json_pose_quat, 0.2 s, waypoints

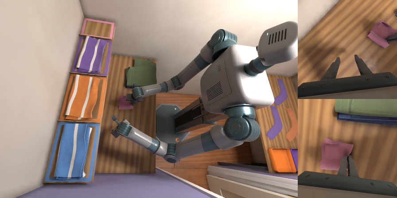R 531 -64 16, 11 -4 -99, -99 0 -11, 6. L 635 170 98, 21 -18 -96, -65 -76 0, 60. Base. Camera 584 338 1202, -16 -35 -92, -98 -1 17
{"right": {"position": [0.531, -0.064, 0.016], "rotation": [0.022, -0.706, 0.706, -0.054], "gripper": 0.006}, "left": {"position": [0.635, 0.170, 0.098], "rotation": [0.048, 0.930, -0.340, 0.132], "gripper": 0.060}, "base": [0.000, 0.000, 0.000]}

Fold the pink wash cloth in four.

{"right": {"position": [0.533, -0.065, 0.012], "rotation": [0.024, -0.704, 0.707, -0.055], "gripper": 0.005}, "left": {"rotation": [0.048, 0.929, -0.342, 0.132]}, "base": [0.000, 0.000, -0.001]}
